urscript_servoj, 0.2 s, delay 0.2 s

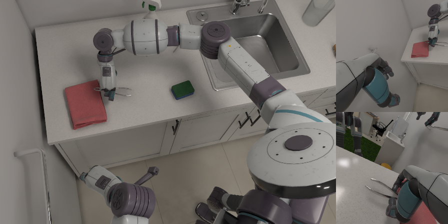R joints 101 33 -88 66 123 -83 -93, 771 -140 37, -2 4 -100, -51 86 4, 10, tips 24 36 133, 26 76 135, 9 55 79. L joints 149 75 -106 143 78 -81 69, 500 249 305, -1 0 -100, -100 0 1, 60, tips 21 -18 153, 30 -98 155, 5 -98 154. Torso joints 490. Camera 322 365 1300, 13 -40 -91, -86 -50 10
servoj([1.7640, 0.5822, -1.5368, 1.1538, 2.1526, -1.4547, -1.6206]) # right
rq_move(235) # right
set_thumb([0.024, 0.036, 0.133]) # right
set_index([0.026, 0.076, 0.135]) # right
set_middle([0.009, 0.055, 0.079]) # right
servoj([2.6076, 1.3031, -1.8486, 2.4888, 1.3701, -1.4092, 1.1968]) # left
rq_move(126) # left
set_thumb([0.021, -0.018, 0.153]) # left
set_index([0.030, -0.098, 0.155]) # left
set_middle([0.005, -0.098, 0.154]) # left
set_torso([0.490])

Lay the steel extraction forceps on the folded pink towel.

servoj([1.7824, 0.5870, -1.5543, 1.1701, 2.1653, -1.3666, -1.5075]) # right
rq_move(255) # right
set_thumb([0.025, 0.048, 0.129]) # right
set_index([0.029, 0.065, 0.130]) # right
servoj([2.6102, 1.3038, -1.8467, 2.4899, 1.3723, -1.4108, 1.1968]) # left
rq_move(125) # left
set_thumb([0.022, -0.018, 0.153]) # left
set_index([0.030, -0.099, 0.155]) # left
